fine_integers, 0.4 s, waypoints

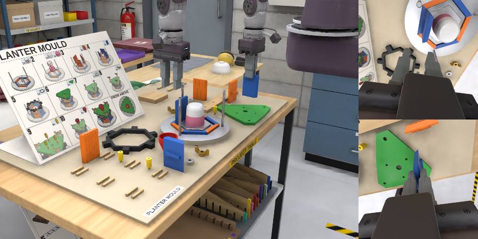R 378 -273 131, 0 1 -100, -8 -100 -1, 9. L 491 43 157, 1 0 -100, -100 2 -1, 30. Base. Camera -88 901 467, 50 -78 -38, -84 -54 0
37807,-27269,13147,-31278,1263,-19,880,49092,4264,15719,-21974,22352,-29,2982,0,0,0

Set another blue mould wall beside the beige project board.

37216,-31711,11220,-31395,-9,31,0,48057,334,16104,-21977,22452,-23,2982,-6,-10,-1
